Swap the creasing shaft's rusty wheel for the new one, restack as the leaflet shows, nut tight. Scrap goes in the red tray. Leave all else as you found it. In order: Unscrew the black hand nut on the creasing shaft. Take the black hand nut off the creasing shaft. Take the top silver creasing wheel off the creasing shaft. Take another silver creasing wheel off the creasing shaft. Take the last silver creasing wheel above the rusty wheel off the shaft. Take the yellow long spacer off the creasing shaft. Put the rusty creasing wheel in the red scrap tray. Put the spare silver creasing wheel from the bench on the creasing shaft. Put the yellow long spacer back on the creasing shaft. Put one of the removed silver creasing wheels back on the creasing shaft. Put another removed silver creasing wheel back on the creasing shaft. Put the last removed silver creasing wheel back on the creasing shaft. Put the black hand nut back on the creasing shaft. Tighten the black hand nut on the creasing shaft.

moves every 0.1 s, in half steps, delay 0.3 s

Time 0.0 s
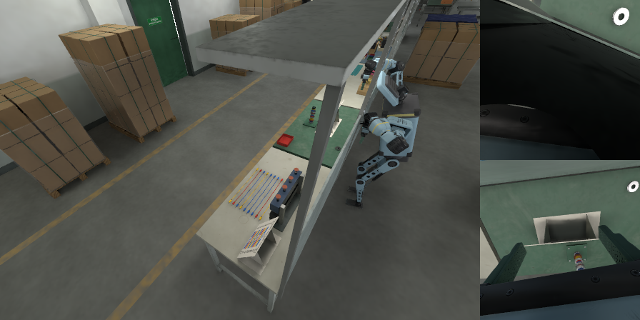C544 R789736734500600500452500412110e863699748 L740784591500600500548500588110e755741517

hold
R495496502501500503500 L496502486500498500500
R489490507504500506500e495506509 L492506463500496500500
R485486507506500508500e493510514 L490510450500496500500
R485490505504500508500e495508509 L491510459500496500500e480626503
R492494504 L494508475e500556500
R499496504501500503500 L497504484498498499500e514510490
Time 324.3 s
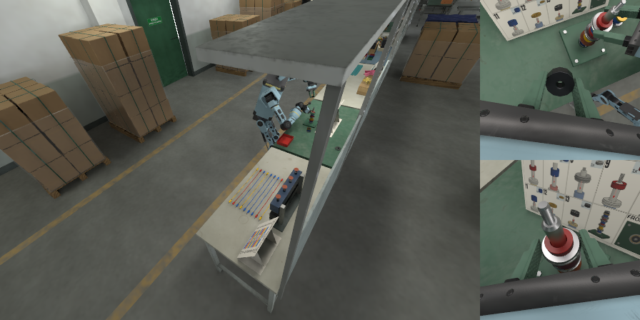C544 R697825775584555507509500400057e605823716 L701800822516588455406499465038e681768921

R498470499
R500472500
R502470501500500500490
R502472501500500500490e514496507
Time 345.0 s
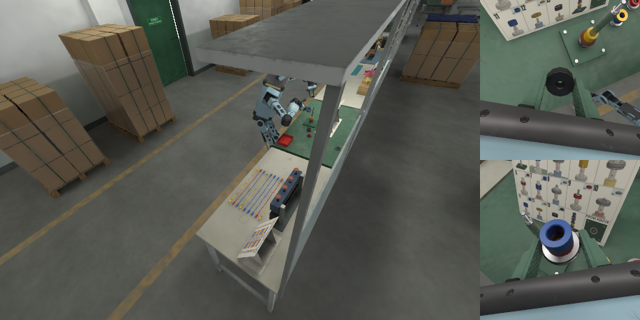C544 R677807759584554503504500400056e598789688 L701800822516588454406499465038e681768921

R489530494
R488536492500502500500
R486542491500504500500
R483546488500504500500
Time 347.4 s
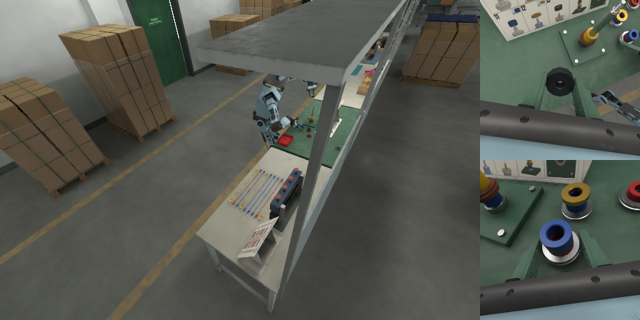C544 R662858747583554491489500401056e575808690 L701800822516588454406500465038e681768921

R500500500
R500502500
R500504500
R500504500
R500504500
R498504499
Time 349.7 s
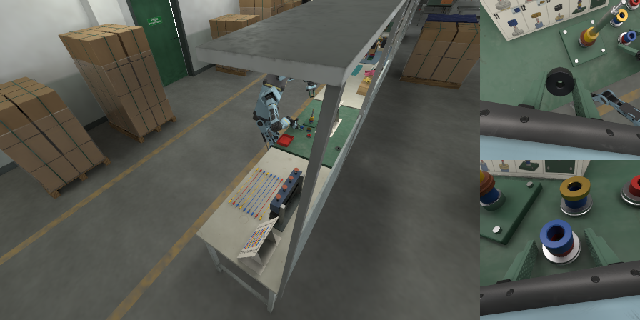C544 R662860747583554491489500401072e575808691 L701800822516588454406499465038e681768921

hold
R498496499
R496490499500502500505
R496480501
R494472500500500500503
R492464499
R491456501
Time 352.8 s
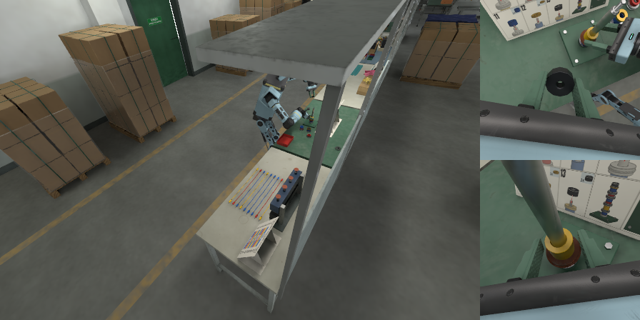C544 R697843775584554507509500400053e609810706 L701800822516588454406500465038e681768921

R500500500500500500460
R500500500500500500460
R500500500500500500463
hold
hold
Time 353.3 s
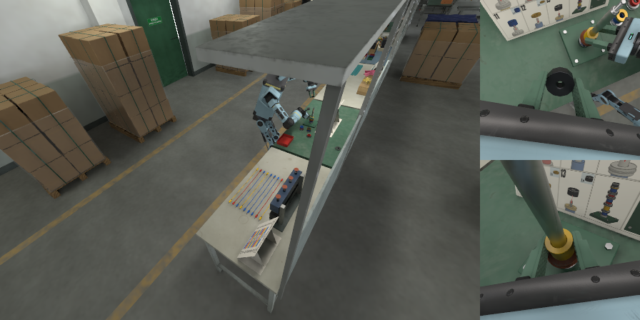C544 R697843775584554507509500400037e609810706 L701800822516588454406499465038e681768921

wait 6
R500496500
R500492500
R500484500
R500478500
R501474498
R499472497
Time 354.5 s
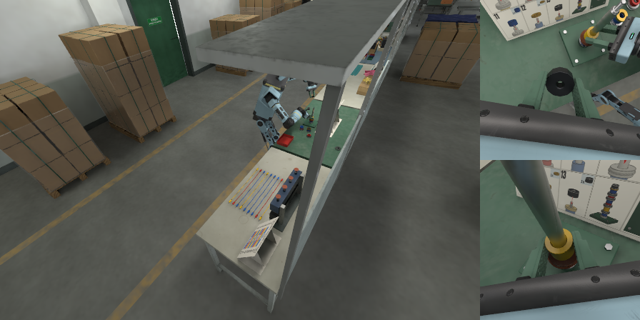C544 R697842775584554507509500400036e610810706 L701800822516588454406499465038e681768921

R499470497
R501470498
R501472498
R500472500
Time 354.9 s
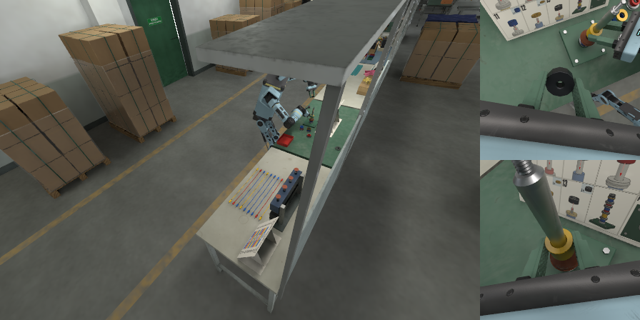C544 R697836775584554508509500400036e611807705 L701800822516588454406499465038e681768921

R500472500
R500472500
R498472499
R498472499
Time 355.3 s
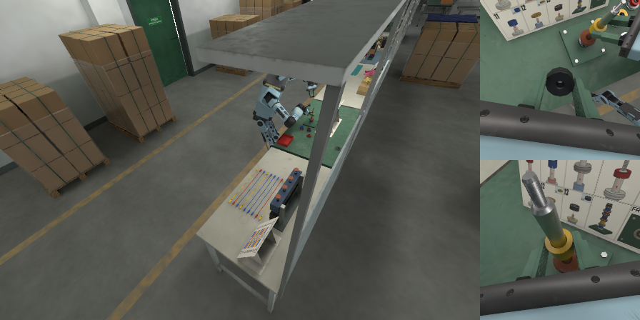C544 R697830775584554507509500400036e612805704 L701800822516588454406499465038e681768921

R498472499
R498472499
R498472499
R498472499
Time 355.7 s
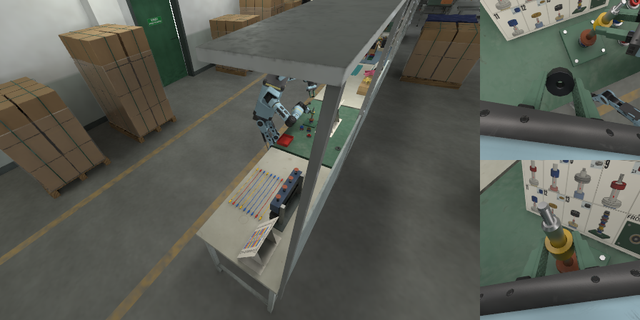C544 R697824775584554507509500400036e614802703 L701800822516588454406499465038e681768921

R498470499
R500470500
R500472500
R500472500
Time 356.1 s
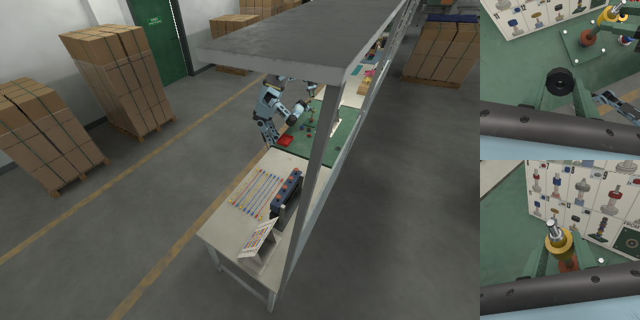C544 R697818775584554507509500400036e616799703 L701800822516588454406499465038e681768921

R500472500
R500472500
R500472500
R500472500
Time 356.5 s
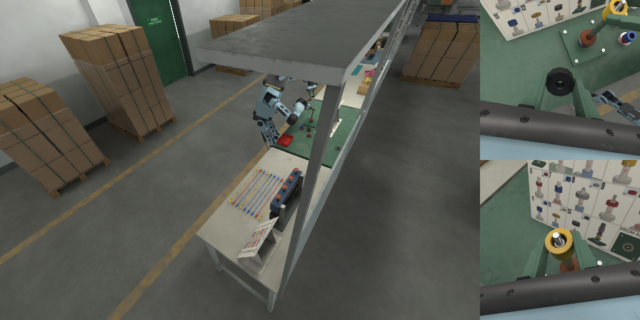C544 R697812775584554507508500400036e617796703 L701800822516588454406499465038e681768921

R500472500
R499470502
R500470500
R501472498
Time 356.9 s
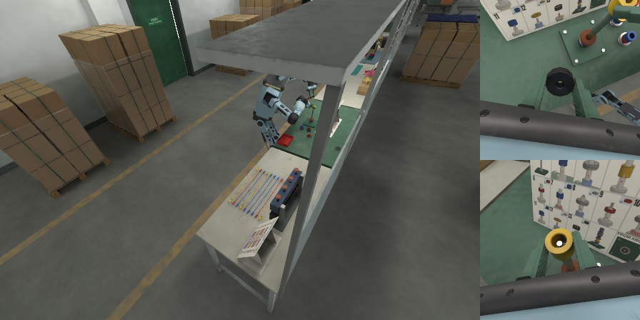C544 R697806775584554507509500400036e619793702 L701800822516588454406499465038e681768921

R499474491
R496478486
R498486489
hold
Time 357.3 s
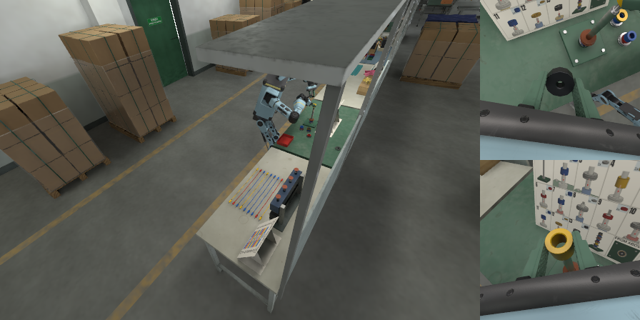C544 R697800774584554507509500400036e620789702 L701800822516588454406499465038e681768921

hold
R500500500
R499500497
R492498480
R485498465500502500500
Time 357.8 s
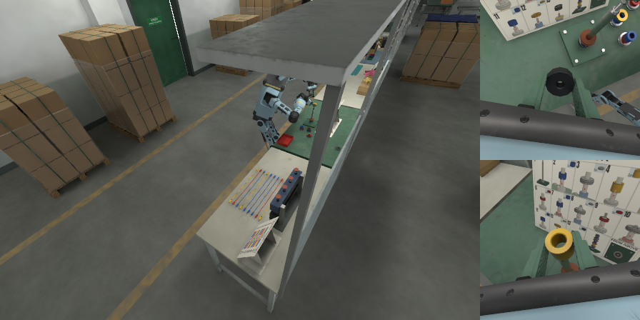C544 R696798773584554507509500400036e619788701 L701800822516588454406499465038e681768921

R478502454500504500500
R473510450500504500500
R471528450500506500500
R472544454500508500500
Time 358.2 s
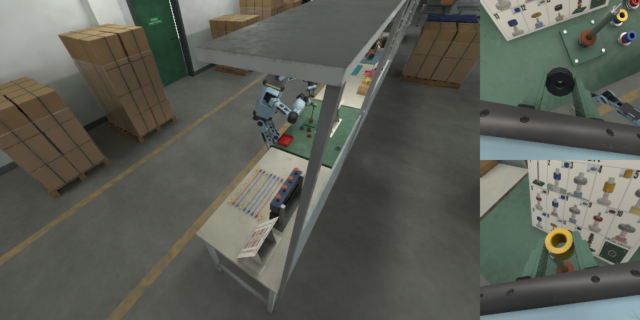C544 R694798767584554506507500400036e614788696 L701800822516587454406499465038e681768921

R473554457500508500500
R475558462500510500500
R480562467500512500500
R481562470500512500500
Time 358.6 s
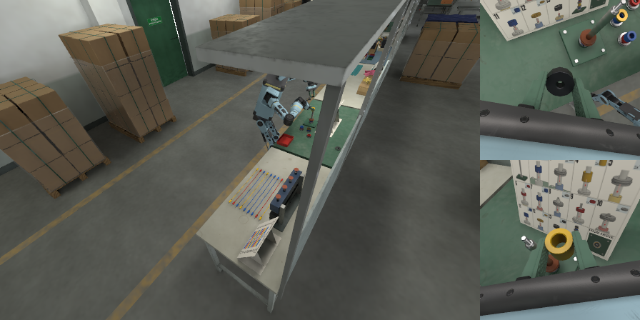C544 R688807756584554502502500400036e602790690 L701800822516588454406499465038e681768921

R478562467499512502500
R475558463500512500500
R470552460500512500500
R462546457500514500500
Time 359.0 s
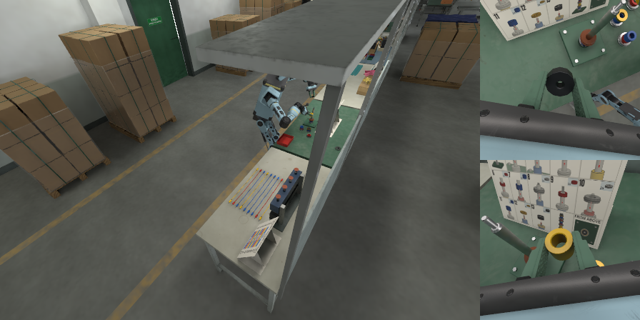C544 R683820749584554495493500400036e593796689 L701800822516588454406499465038e681768921

R457538453500514500500
R455536452500512500500
R456534451498512499500
R456534451498512499500
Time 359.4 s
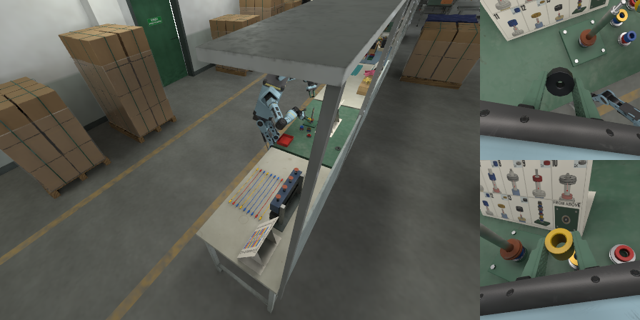C544 R675830740583554487484501401036e582797686 L701800822516587454406499465038e681768921

R456536451500510500500
R455538452500510500500
R460540458500508500500
R464542464500506500500
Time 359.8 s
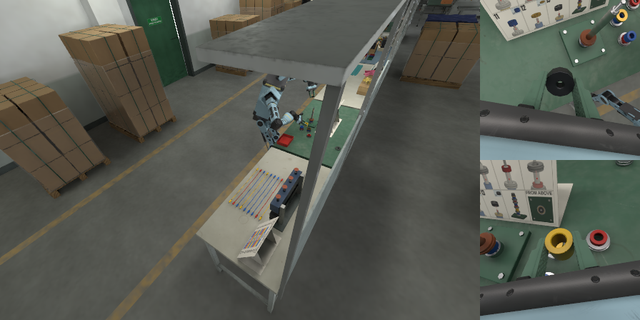C544 R666838729582554480476500403036e570795684 L701800822516587454406499465038e681768921

R472542471500506500500
R478542477
R486540486499502502500
R490538492
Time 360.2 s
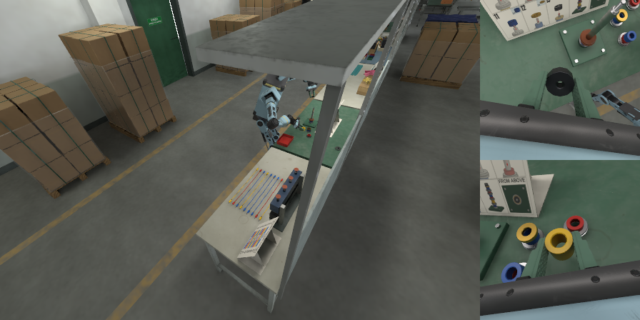C544 R658846721581554475471500404036e562793683 L701800822516588454406499465038e681768921

R495530496500502500500
R497524497
R498516499
R500510500
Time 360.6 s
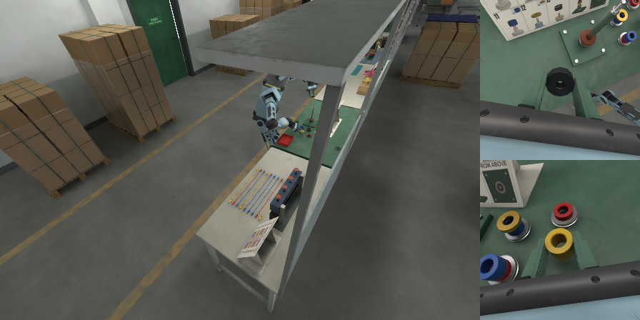C544 R656854719580554474469500405036e561795684 L701800822516588455406499465038e681768921

hold
R500502500
hold
hold
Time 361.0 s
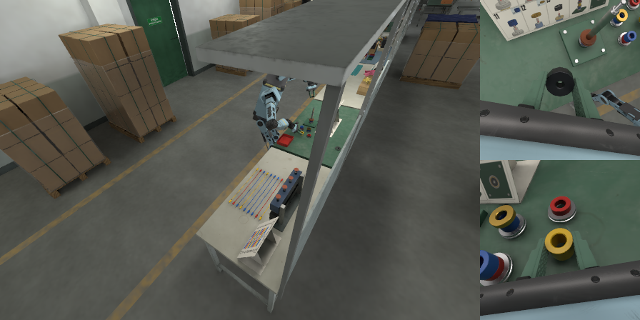C544 R656857719580554474469500405036e561796684 L701800822516588454406500465038e681768921

hold
R500502500
R500504500
R500504500
R502504501
R502504501
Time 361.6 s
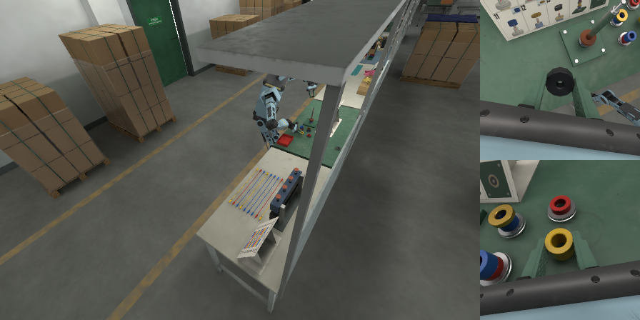C544 R656858719580554474469500405036e561796685 L701800822516588454406499465038e681768921

R500504500
R500504500
R500504500
R498504499
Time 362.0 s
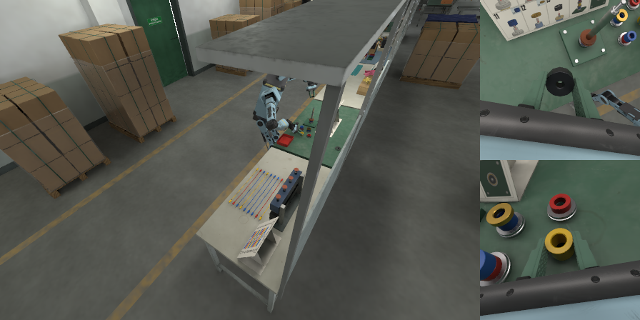C544 R656859719580554474469500405036e561797685 L701800822516588454406499465038e681768921

R498506499
R500506500
R500500500
hold
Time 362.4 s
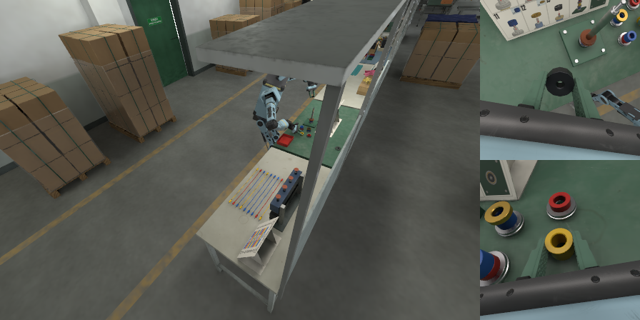C544 R656859719580554474469500405036e561797685 L701800822516588454406500465038e681768921

hold
hold
hold
hold
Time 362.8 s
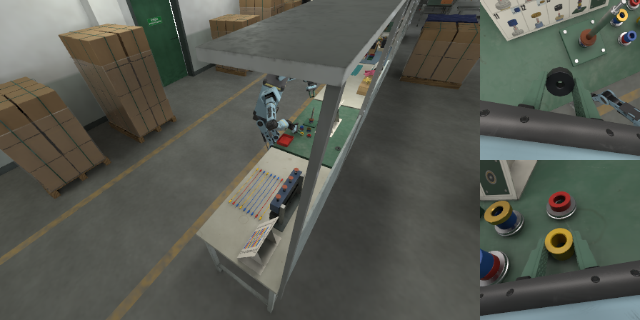C544 R656859719580554474469500405036e561797685 L701800822516588454406499465038e681768921

R500500500500500500517
hold
hold
hold
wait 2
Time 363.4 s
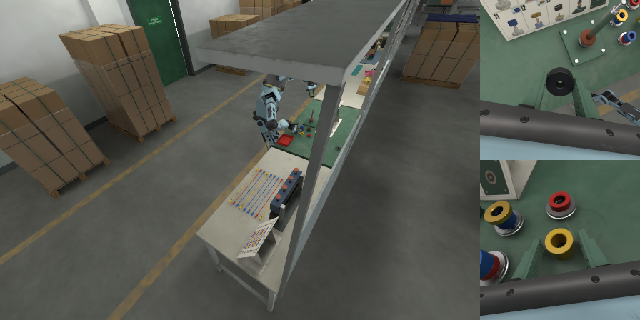C544 R656859719580554474469500405053e561797685 L701800822516588454406500465038e681768921

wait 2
R498496499
R498490499
R497480501
R497472503500500500505
R495462502
R496454505500500500504
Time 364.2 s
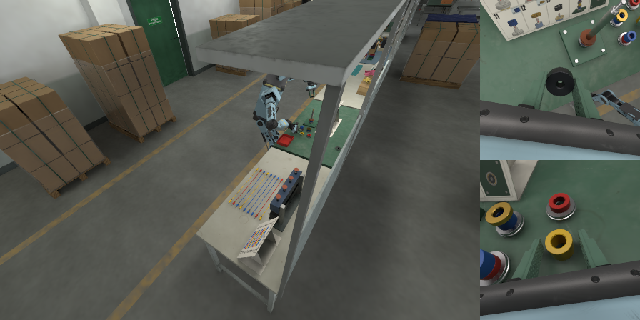C544 R656857719580554474469500405053e561796684 L701800822516588454406499465038e681768921

R504448514500498500500
R513446528500496500507
R521450548500494500500
R528458565500490500503
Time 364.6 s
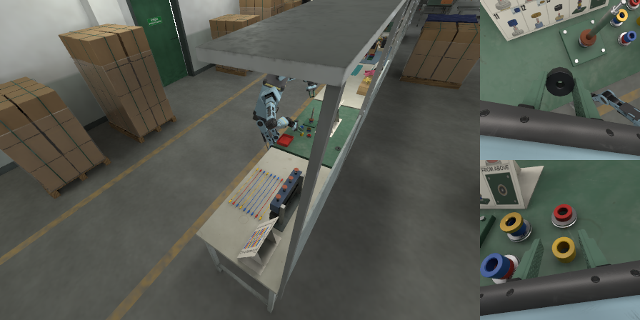C544 R655848721580554475470500405057e560792683 L701800822516588454406500465038e681768921

R532468577500486500500
R535476580500484500504
R535484580500482500500
R535492580500480500503e560530521
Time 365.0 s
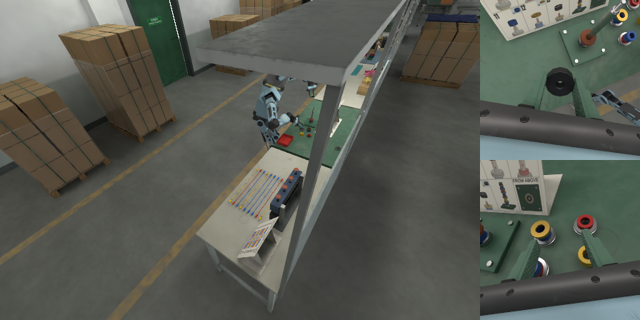C544 R661839733582554480476500403064e568797685 L701800822516588455406500465038e681768921

R537498581500478500500
R540502580500478500503
R540510578500480500500
R544514575501482498503
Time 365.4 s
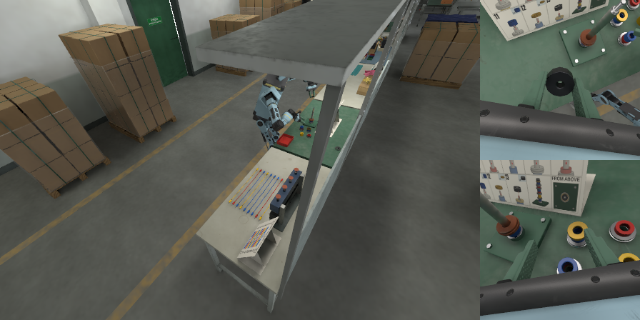C544 R669836751584554492491500400071e581804690 L701800822517588455406500465038e681768921

R544518568501486498500
R541524559502488501500
R539530546502490501500
R537532532500494500500
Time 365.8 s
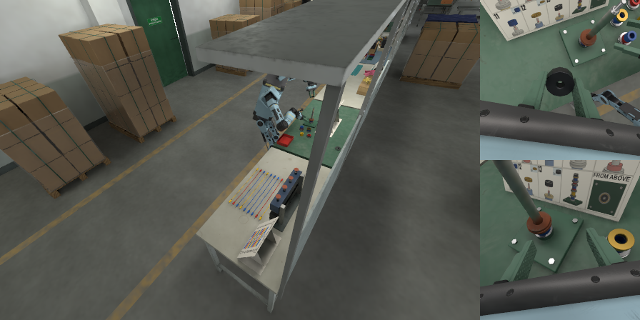C544 R678839767584554503504500400077e594811698 L701800822516588455406500465038e681768921

R534528518
R532520507500500500503
R534512501500500500500
R535508502500500500491
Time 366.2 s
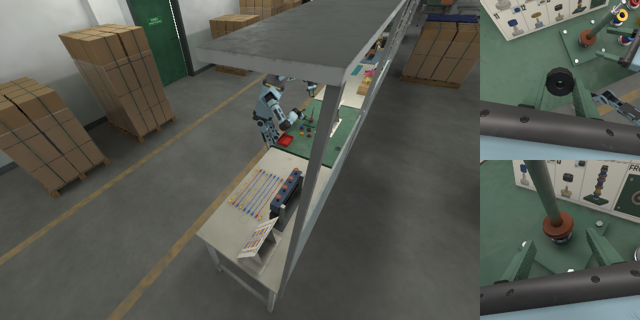C544 R686846774584554507509500400077e600815704 L701800822516588455406500465038e681768921

R534506501500500500500
R528504504500500500495
R521502501
R515500499
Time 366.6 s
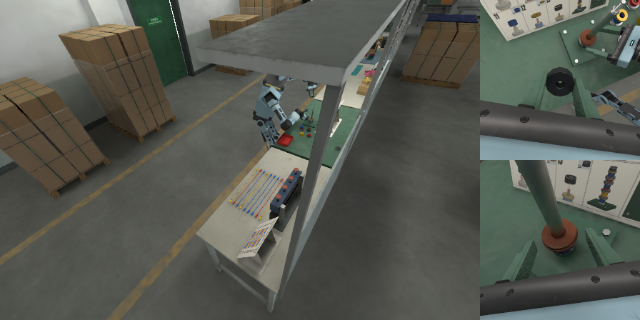C544 R693848775584554507508500400071e604815707 L701800822516588455406500465038e681768921

hold
hold
R500500500
hold
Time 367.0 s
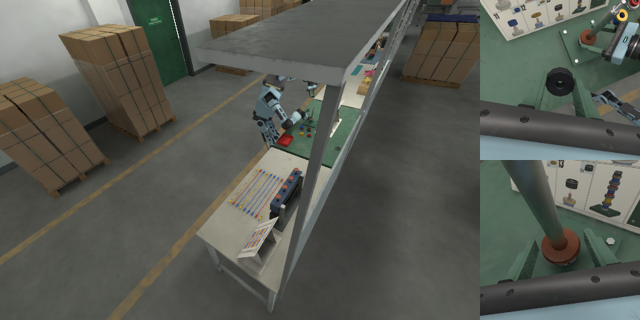C544 R697848775584554507508500400069e606815708 L701800822516588454406500465038e681768921

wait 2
R500500500500500500460
R500500500500500500460
R500500500500500500460
R501500498500500500490
R501500498500500500490
R500500500500500500490
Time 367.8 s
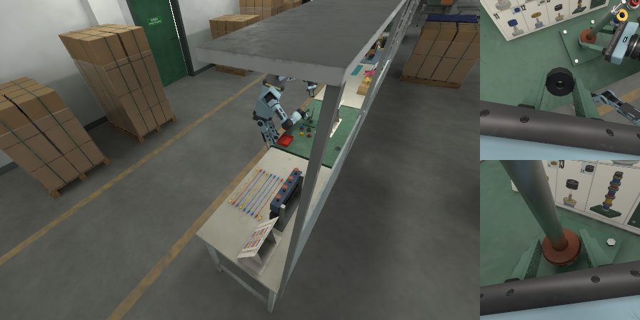C544 R697848775584554507508500400056e606815708 L701800822516588454406500465038e681768921

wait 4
R500496500
R500490500
R500480500
R500474500
R500468500
R500464500
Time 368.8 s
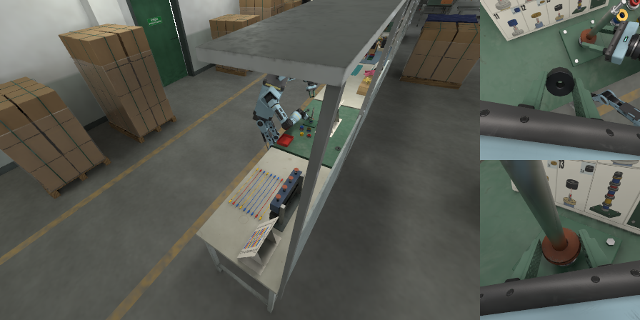C544 R697847775583555507509500400056e607814708 L701800822516588455406499465038e681768921

R500464500
R500466500
R500468500
R500468500
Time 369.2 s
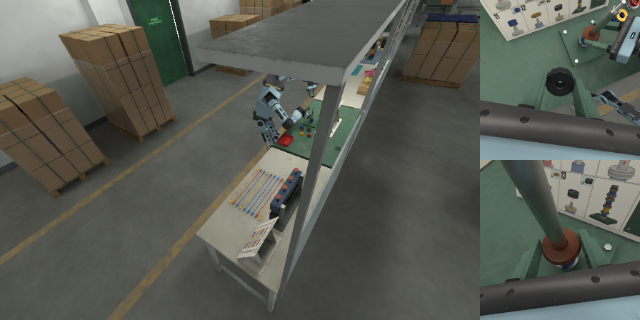C544 R697840775583555507509500400056e608811706 L701800822516588454406500465038e681768921

R500468500
R500468500
R498468499
R500466500
